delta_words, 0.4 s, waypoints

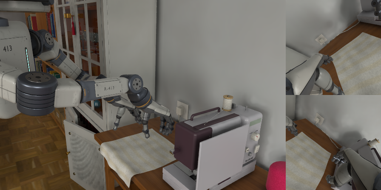R 43 379 728, 0 100 1, 85 -1 53, 47, tips 15 16 124, 21 78 126, 4 78 125, -12 79 122, -27 80 109. L -65 438 912, 0 100 1, -85 1 -53, 96, tips 15 12 123, 22 -106 124, 4 -106 125, -12 -107 122, -28 -103 103. Camera 512, 0 32 95, 100 0 0

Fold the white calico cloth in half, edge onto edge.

R right 1 down 7 tipaway 0 open 1t500500500i500500500r500500500l500500500 L down 3 close 18t500488501i499517501m500513500r500512500l500510505
